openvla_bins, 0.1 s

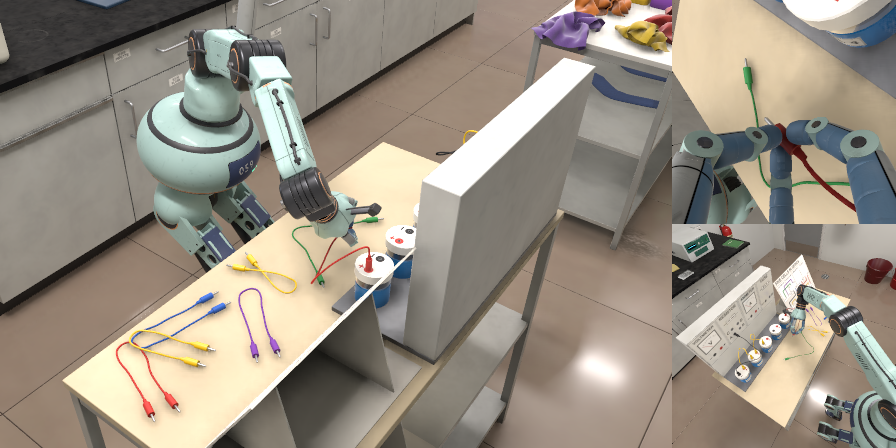R 21 8 1452, 29 25 92, -48 88 -8, 8, tips 0 -11 143, 12 4 144, -12 4 144. Base. Camera 984, 2 -79 -61

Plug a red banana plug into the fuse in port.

127 124 123 126 134 138 0 128 128 128 128 128 128 128 128 128 128 128 128
